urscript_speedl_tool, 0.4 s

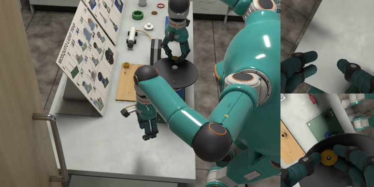R 137 926 1160, 0 100 0, 85 0 -53, 16, tips 0 -17 145, 12 17 146, -12 17 147. L 24 989 851, 0 100 0, -40 0 92, 30, tips 0 24 145, 12 -23 146, -12 -23 146. Base. Camera 1140, 1 69 72, 100 -1 0

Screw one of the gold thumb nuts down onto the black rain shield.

speedl(in_tool([0.003, 0.003, 0.000, 0.01, -0.01, 2.05]), a=5) # right
rq_move(251) # right
set_thumb([0.000, 0.000, 0.000]) # right
set_index([0.000, 0.000, 0.000]) # right
set_middle([0.000, 0.000, 0.000]) # right
speedl(in_tool([0.000, 0.000, 0.000, 0.00, 0.00, 0.00]), a=5) # left
rq_move(195) # left
set_thumb([0.000, 0.000, 0.000]) # left
set_index([0.000, 0.000, 0.000]) # left
set_middle([0.000, 0.000, 0.000]) # left
set_base([0.000, 0.000, 0.000])
